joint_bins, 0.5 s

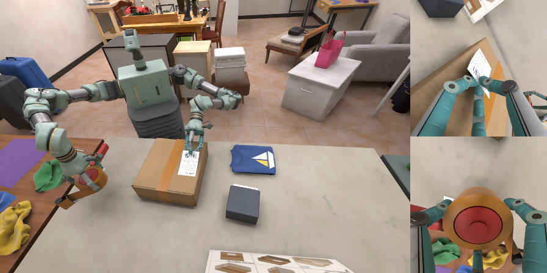R joints 124 36 -127 70 -92 103 -151, 577 -323 940, 0 0 -100, 80 -60 0, 100, tips 0 -59 147, 52 27 147, -50 26 147. L joints 67 43 -55 122 -157 77 20, 597 105 932, 75 -46 -47, 40 -24 88, 0, tips 0 8 146, 5 -3 146, -5 -3 147. Torso joints 205. Base. Camera 1132 22 1561, -68 20 -71, 34 94 -7

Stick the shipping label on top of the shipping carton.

128 128 128 128 128 128 128 152 128 128 128 128 128 128 128 128 128 127 128 128 129 127 128 129 17 128 128 128 128 128 128 128 128 128 128 128 128 128
